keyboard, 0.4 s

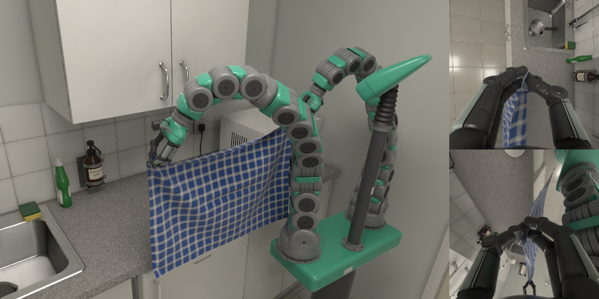R 298 448 1292, -44 90 5, 58 32 -75, 0, tips 0 -1 144, 12 8 143, -12 4 148. L -189 446 907, -54 84 -5, -56 -31 77, 0, tips 0 5 146, 12 -2 147, -12 -3 148. Camera 870, 2 40 92, 100 -5 0

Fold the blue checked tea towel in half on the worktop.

R> a12 f97 w13 i1 l8 L> a9 f97 w11 i1 l8
